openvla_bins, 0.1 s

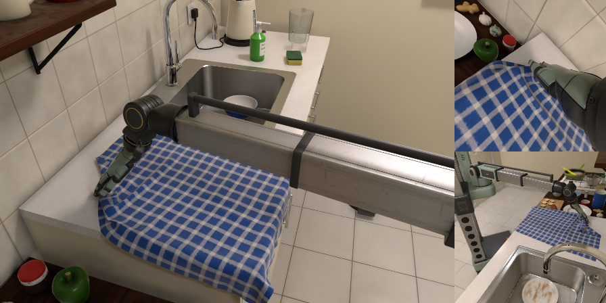R -230 104 917, 27 79 55, -96 16 25, 30, tips 56 104 74, 27 143 96, 4 154 102, -18 145 97. Camera 1564, 0 -80 -60

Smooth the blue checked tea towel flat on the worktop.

131 128 128 128 128 128 79 128 128 128 128 128 128 128 128 128 128 128 128
